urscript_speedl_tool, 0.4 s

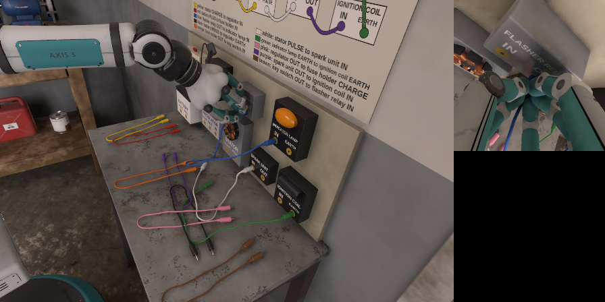R 43 326 610, 69 66 29, 31 9 -95, 7, tips 0 -11 145, 9 -3 145, 6 9 145, -7 12 146, -12 -5 146. Base. Camera 553, 3 59 80, 100 -5 0

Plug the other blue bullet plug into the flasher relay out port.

speedl(in_tool([-0.011, 0.005, -0.011, 0.00, 0.00, 0.00]), a=5)
rq_move(255)
set_thumb([0.000, 0.004, -0.002])
set_index([-0.005, 0.003, -0.004])
set_middle([-0.005, -0.005, -0.003])
set_ring([0.004, -0.004, -0.005])
set_little([0.006, 0.001, -0.005])
set_base([0.001, 0.000, 0.001])
